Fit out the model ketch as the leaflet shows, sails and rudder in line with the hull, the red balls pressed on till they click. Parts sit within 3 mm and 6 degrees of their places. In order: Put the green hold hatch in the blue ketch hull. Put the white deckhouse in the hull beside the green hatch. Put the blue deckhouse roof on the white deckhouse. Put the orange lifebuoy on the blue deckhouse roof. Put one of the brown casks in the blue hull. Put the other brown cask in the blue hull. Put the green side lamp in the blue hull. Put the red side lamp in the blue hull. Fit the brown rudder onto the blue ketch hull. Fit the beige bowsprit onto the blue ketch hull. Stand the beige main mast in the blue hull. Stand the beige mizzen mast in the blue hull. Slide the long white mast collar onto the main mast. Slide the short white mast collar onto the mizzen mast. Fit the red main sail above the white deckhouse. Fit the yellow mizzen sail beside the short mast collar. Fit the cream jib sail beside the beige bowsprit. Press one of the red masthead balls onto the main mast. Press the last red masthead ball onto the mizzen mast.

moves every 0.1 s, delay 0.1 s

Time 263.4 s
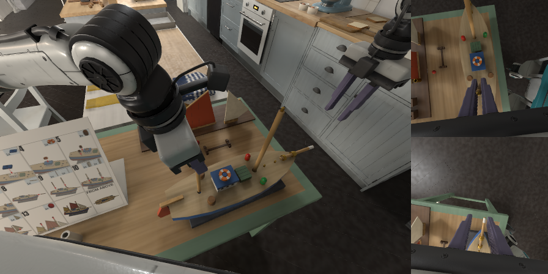C551 R593588344499600500538500407036e610516271 L496586298527596509537499407009e406536307 E509551

L500502500
L500501500
L500501500
hold
hold
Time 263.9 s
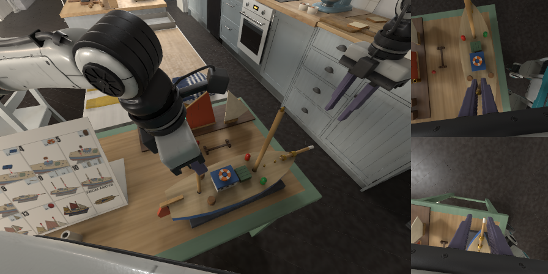C551 R593588344499600500538500407036e610516271 L496586298527596509537499407009e406536307 E509551

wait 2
L500501500
L500502500
L500502500
L500502500
L499503500e498498499
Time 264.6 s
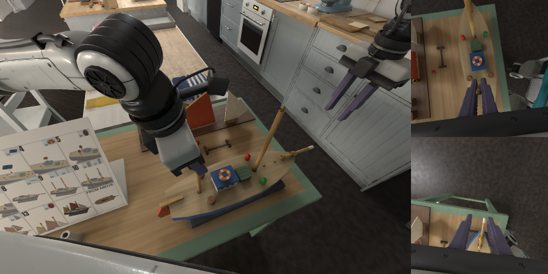C551 R593588344499600500538500407036e610516271 L496587298527596509537499407009e406536307 E509551

L499504500
hold
hold
hold
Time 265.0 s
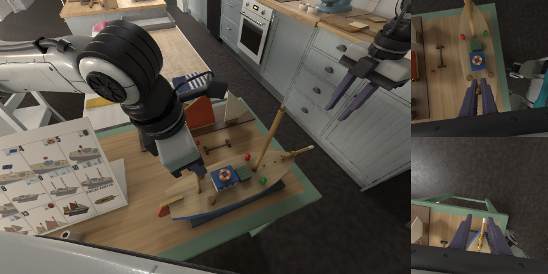C551 R593588344499600500538500407036e610516271 L496588298527596509537498407009e405536307 E509551

L500502500
L500504500
L500505500
L500506500
L500506500
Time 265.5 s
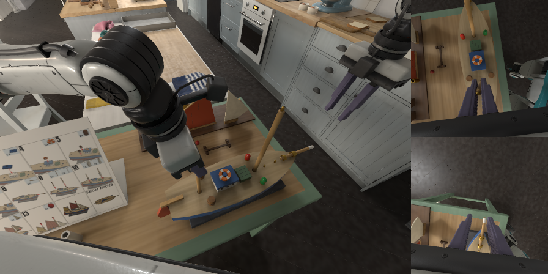C551 R593588344499600500538500407036e610516271 L496590298527596509537499407009e405537307 E509551

L500506499
L501506499
L501506500
L500505500
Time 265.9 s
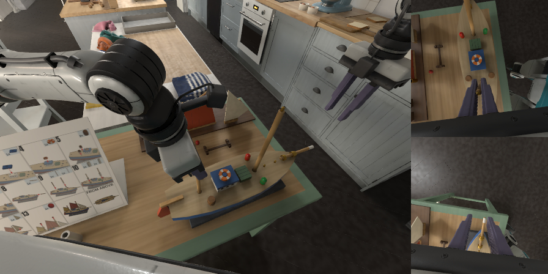C551 R593588344499600500538500407036e610516271 L496593298527596509537499407009e405539307 E509551

L500503501
L500503500
L500503500
hold
